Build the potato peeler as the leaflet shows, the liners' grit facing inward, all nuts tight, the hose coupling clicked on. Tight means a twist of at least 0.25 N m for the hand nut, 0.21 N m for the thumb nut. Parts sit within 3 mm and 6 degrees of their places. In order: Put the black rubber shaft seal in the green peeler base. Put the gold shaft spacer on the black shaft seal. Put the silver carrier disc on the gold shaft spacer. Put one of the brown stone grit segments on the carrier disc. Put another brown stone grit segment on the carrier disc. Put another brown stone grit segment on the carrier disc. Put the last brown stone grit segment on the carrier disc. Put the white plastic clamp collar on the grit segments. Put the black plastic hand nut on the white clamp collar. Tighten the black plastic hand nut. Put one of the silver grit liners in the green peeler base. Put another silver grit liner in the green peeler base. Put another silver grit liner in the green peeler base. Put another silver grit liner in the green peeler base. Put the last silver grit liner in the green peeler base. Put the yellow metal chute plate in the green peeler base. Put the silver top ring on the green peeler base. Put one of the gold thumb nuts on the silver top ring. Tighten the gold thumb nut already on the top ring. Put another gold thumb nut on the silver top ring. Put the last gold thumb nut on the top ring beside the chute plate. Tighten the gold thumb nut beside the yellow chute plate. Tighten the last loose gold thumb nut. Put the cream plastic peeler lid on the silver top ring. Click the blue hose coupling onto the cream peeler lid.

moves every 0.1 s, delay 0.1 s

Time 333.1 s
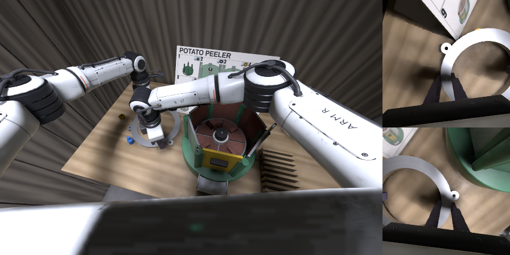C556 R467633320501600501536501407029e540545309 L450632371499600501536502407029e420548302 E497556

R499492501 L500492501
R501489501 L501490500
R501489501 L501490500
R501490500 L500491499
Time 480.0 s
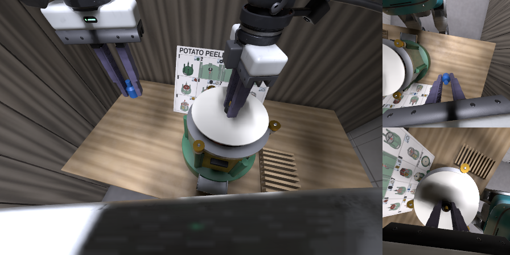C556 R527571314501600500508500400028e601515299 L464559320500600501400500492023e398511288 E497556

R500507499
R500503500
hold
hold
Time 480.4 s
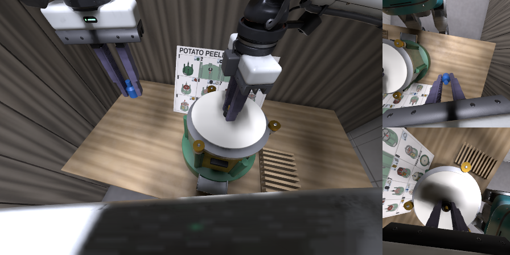C556 R527573314501600500508500400028e601516299 L464559320500600501400500492023e398511288 E497556

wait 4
R500498500
hold
hold
hold
R501499500
R501500499
R501501499
R501501500
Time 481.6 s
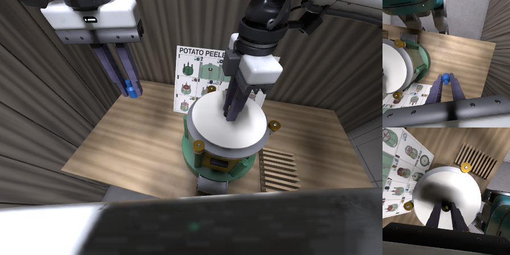C556 R528573313501600500508500400028e602516299 L464559320500600501400500492023e398511288 E497556

R500501500
hold
R500500499
hold
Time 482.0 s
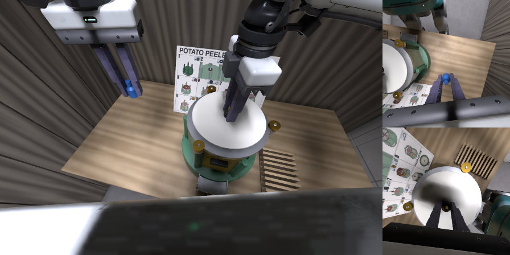C556 R528574313501600500508500400028e602516299 L464559320500600501400500492023e398511288 E497556

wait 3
R500500500
hold
R500501499
R500502499
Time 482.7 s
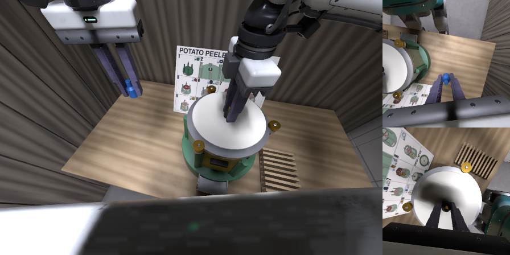C556 R528575313501600500508500400028e602517299 L464559320500600501400500492023e398511288 E497556

R500503500
R500502500
R499502500
hold
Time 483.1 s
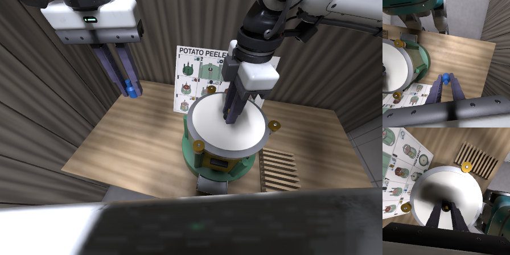C556 R528576313501600500508500400028e602517299 L464559320500600501400500492023e398511288 E497556

R500500500
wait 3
R500499500
R500501500500500500523
hold
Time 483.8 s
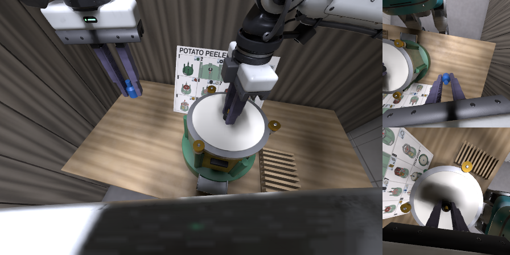C556 R528577313501600500508500400028e602518299 L464559320500600501400500492023e398511288 E497556

hold
hold
hold
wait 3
R500495500
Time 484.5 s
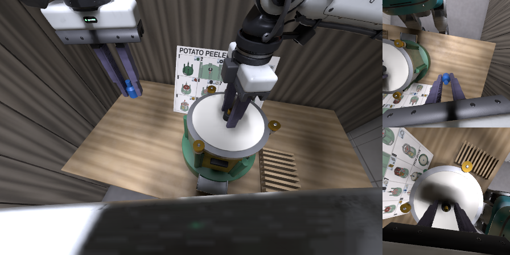C556 R528577313501600500508500400051e602518299 L464559320500600501400500492023e398511288 E497556

R500489499
R500482500
R501477501500499500500
R506478502500496500500
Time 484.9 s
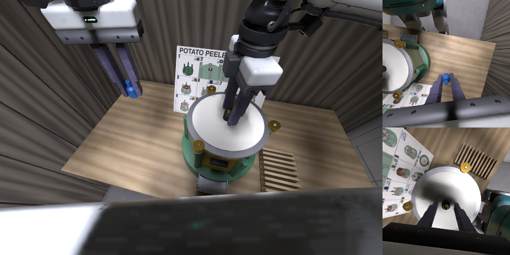C556 R528571313501600500508500400051e601515299 L464559320500600501400500492023e398511288 E497556

R512482502500493500500
R516489503500491500500
R520495503500489500500e514500490 L501500500
R524497504500486500500 L505500500
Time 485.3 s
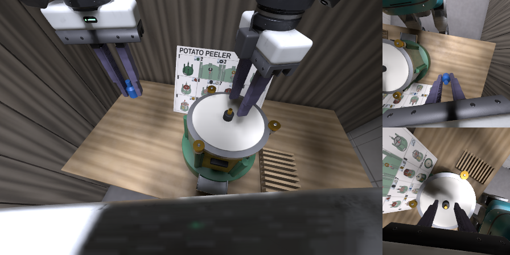C556 R533564314501600500519500402051e606514295 L464559320500600501400500492023e398511288 E497556

R528496505500484499500 L511500499
R532497506500482499500e520501483 L518499498
R533496506500482500500e521499480 L523499498
R532496505500482500500e518503482 L526499496
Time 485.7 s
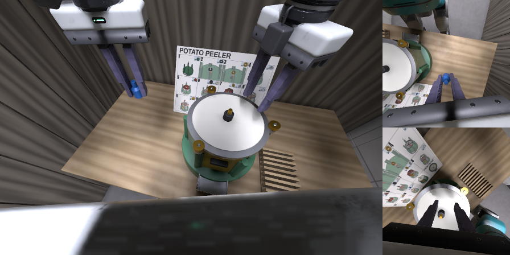C556 R546563316501600500543500410051e615515288 L470559320500600500400500492023e404510291 E497556

R531496506500482499500 L528499495
R529498507500481499500 L527499496
R528499507500481500500 L527499496
R528501506500482500500 L528500496
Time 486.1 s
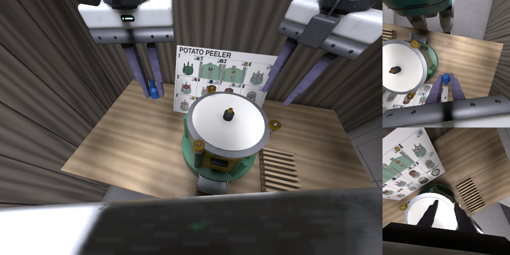C556 R559561319501600501567500426051e622518281 L481558318499600501400499492023e413508295 E497556

R528501506500482499500 L529500497e523493507
R527501505500482499500 L528499497e523492505
R528501505500482499500 L526499497
R528501505500481500500 L526500497
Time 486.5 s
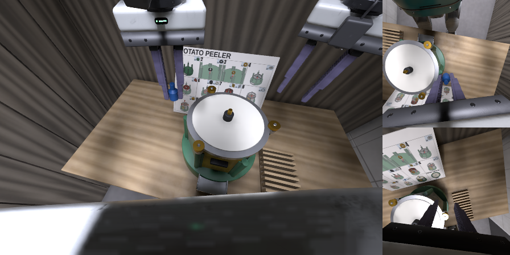C556 R572562321501600501584500446051e627522276 L494558316499600500400499492023e424506298 E497556

R526501506500481500500 L527499497
R525502505500483499500 L528499497
R524502505500484499500 L528499497
R521502505500486500500 L527500496
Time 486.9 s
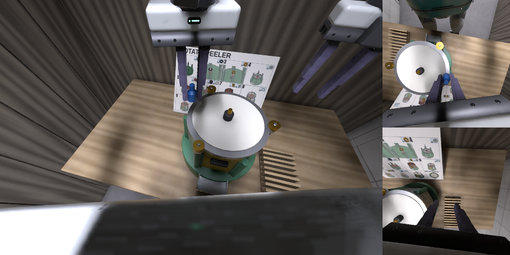C556 R583562323501600501596500471051e630524272 L506558315499600500400499492023e435505300 E497556

R517502504500488500500 L527501496e524495499
R514502504500490499500 L527501497
R512501503500492499500 L527500498
R508500502500494500500 L526501498
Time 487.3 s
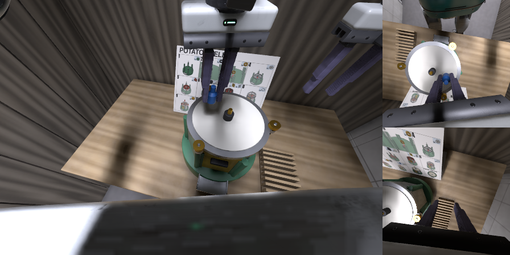C556 R591563325501600500599500489051e631525270 L518558314499600500400499492023e446504299 E497556

R505500501501496500500 L524501497
L519503498
L515505499
L508508500
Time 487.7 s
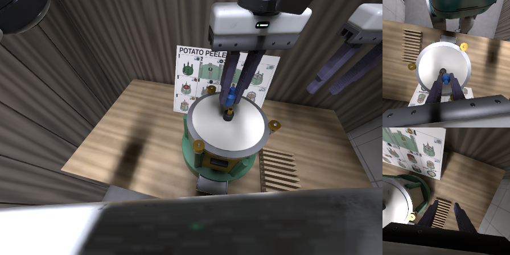C556 R593563325500600501600500494051e631526269 L527559313499600501400499492023e455505299 E497556

L503510500
L500509500
L500507500
L500504500
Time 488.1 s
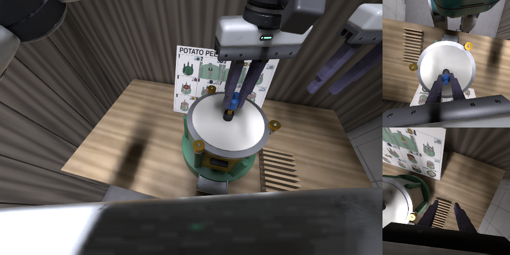C556 R593563325501600501600500493051e631526269 L529563313500600501400500492023e455507300 E497556

hold
L500500500
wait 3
L500501500
L501502500
L501502500
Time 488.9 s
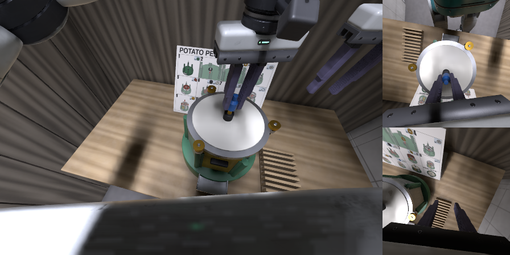C556 R593563325501600501600500493051e631526269 L529564313500600501400500492023e455507300 E497556

L501502500
L500503500e500497499
L500504499
L500504500
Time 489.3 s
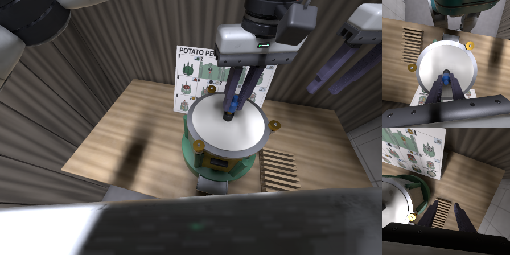C556 R593563325501600501600500493051e631526269 L529565313500600501400500492023e455507300 E497556

L500504500
L500503499
L500503500
L500504500
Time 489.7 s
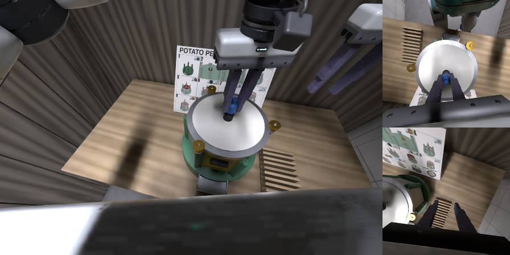C556 R593563325501600501600500493051e631526269 L529566313500600501400500492023e455507300 E497556

hold
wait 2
L500502500
hold
L500503500
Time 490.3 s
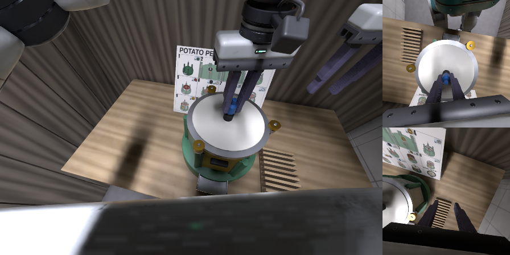C556 R593563325501600501600500493051e631526269 L529567313500600501400500492023e455508300 E497556

L500504500
L500505500
L500506500
L501507500
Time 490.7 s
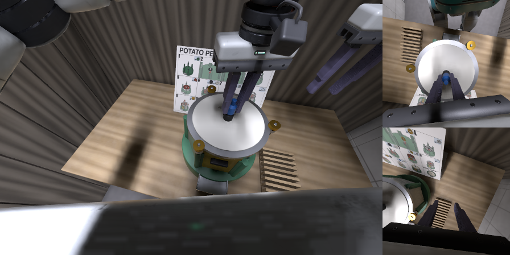C556 R593563325501600501600500493051e631526269 L529568313500600501400500492023e455508300 E497556

L501507500
L500508500
R501500501 L500508500
L500507500
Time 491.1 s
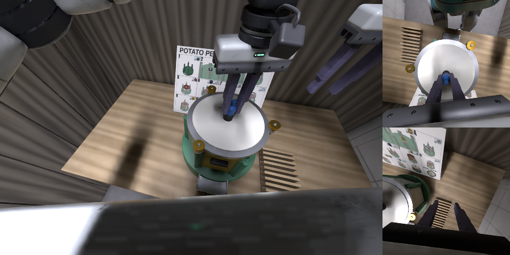C556 R593563325501600501600500493051e631526269 L529568313500600501400500492023e455508300 E497556

L500506500
hold
hold
hold
L500506500
L500507500
L500508500
hold
L500509500
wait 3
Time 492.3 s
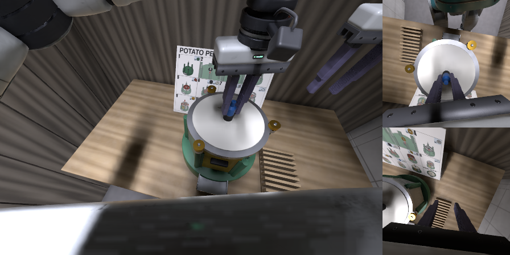C556 R593563325501600501600500493051e631526269 L529569313500600501400500492023e455509301 E497556

hold
L500507500
L500505500
L500503500
L500502500
L500501500
L500500500
L500499500
L500498500
hold
L501498500
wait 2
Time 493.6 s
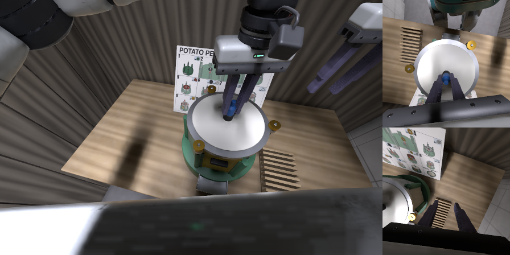C556 R593563325501600501600500493051e631526269 L529569313500600501400500492023e455509300 E497556

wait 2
L500498499
L499497499
L499497499
L500497500
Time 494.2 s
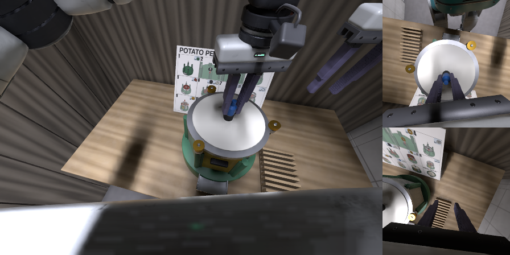C556 R593563325501600501600500493051e631526269 L529568312500600501400500492023e455508300 E497556

hold
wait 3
L499500500
L499501500
L499501501
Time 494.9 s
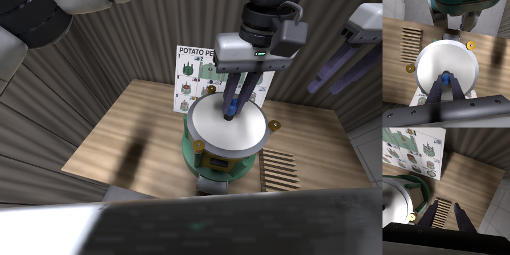C556 R593563325501600501600500493051e631526269 L529568312500600501400500492023e455508300 E497556

L500502500
L500502500
L500502500
hold
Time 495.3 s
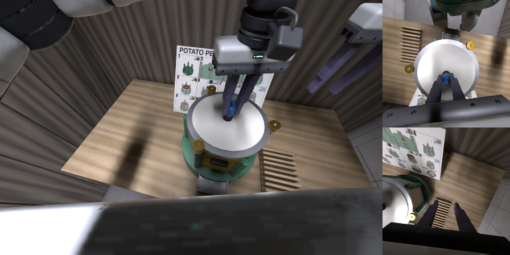C556 R593563325501600501600500493051e631526269 L529569313500600501400500492023e455509301 E497556

L500502501
hold
hold
L500502501500500500537
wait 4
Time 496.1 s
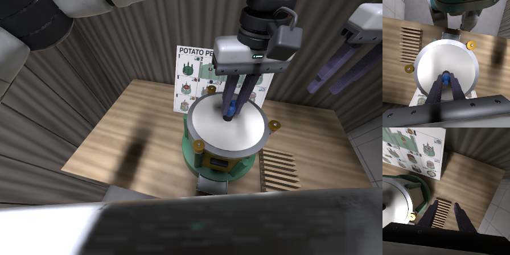C556 R593563325501600501600500493051e631526269 L529569313500600501400500492044e455509301 E497556

hold
hold
hold
L500495500
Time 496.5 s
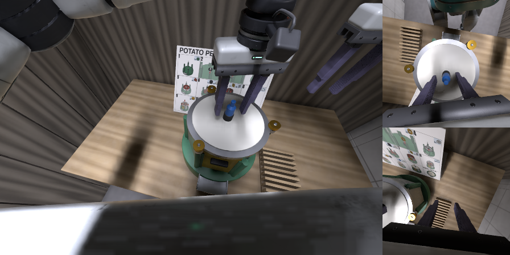C556 R593563325501600501600500493051e631526269 L529569313500600501400500492060e455509301 E497556

L500489499
L500481499
L499477499e503486494
L498475500500499500500
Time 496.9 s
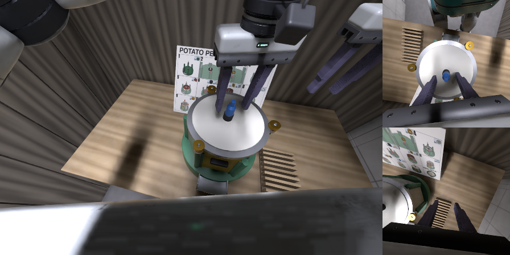C556 R593563325501600501600500493051e631526269 L529562313500600501400500492060e455505299 E497556

L494477500500498501530
L487482502500496500500
L480488503500494500500
L474493503500492500500
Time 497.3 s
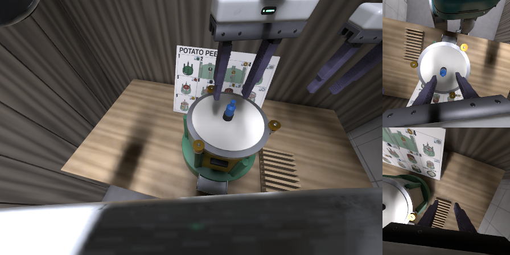C556 R593563325501600501600500493051e631526269 L523554313500600501401500486066e451502298 E497556

L470496503500490500500
L464497505500488500500e466496499
L458497506499486501500e462496497
L455498506499485501500e460498496
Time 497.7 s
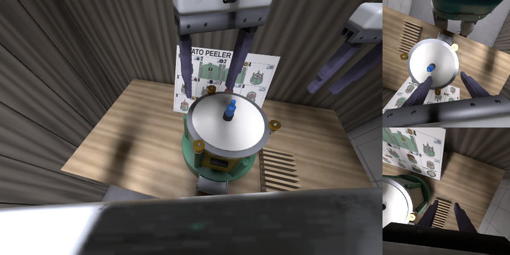C556 R593563325500600501600500493051e631526269 L508552315500600501405500469090e436500298 E497556

L454500506500484500500e459501494
L454500507500483500500e459502491
L454500507500483501500e462502490
L457500506500483501500e466502489
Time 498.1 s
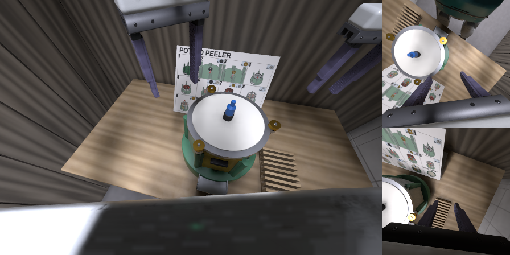C556 R593563325500600501600500493051e631526269 L488552318500600501416501446090e418501294 E497556

L460502506499483501500e469503488
L463502506499484501500
L467502506500486500500
L471503504500488500500
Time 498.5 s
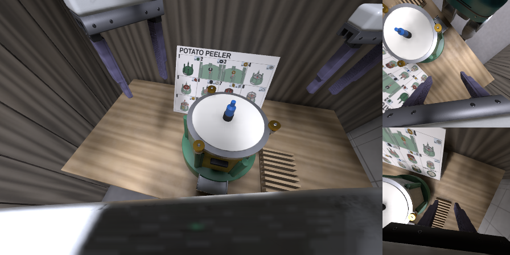C556 R593563325500600501600500493051e631526269 L472553321500600501431500427090e405503289 E497556

L474502503500489501500
L479501503500491501500
L484500502500493500500
L488499501500495500500
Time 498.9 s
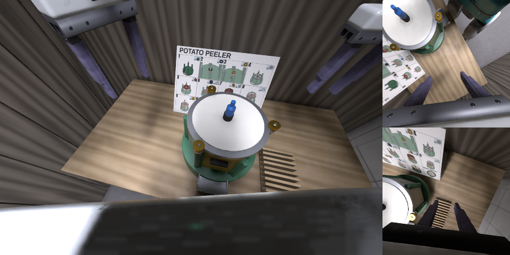C556 R593563325500600501600500493051e631526269 L462554322500600501443500418090e398505285 E497556

L492499501500497501500
hold
hold
L500500500
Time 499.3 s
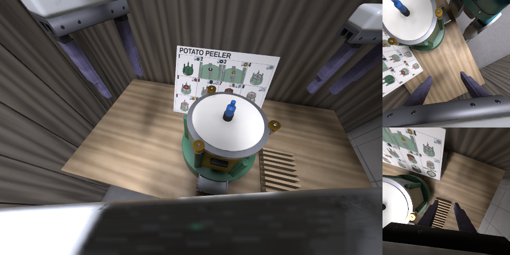C556 R593563325501600501600500493051e631526269 L460553323499600501445500417090e397505285 E497556

hold
hold
hold
hold
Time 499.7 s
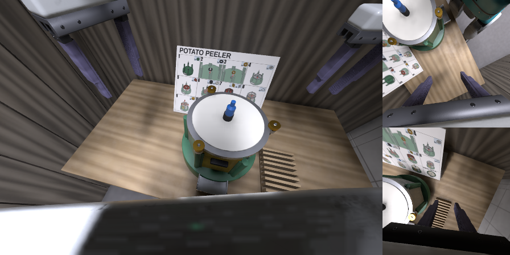C556 R593563325501600501600500493051e631526269 L460553323499600501445500417090e397505285 E497556

hold
hold
hold
hold
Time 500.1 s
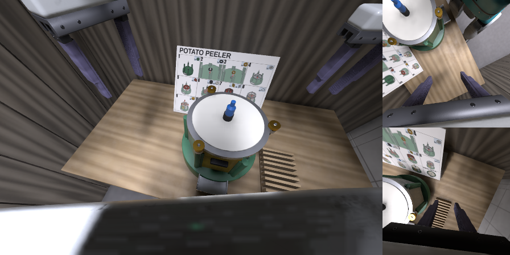C556 R593563325501600501600500493051e631526269 L460553323499600501445500417090e397505285 E497556

done
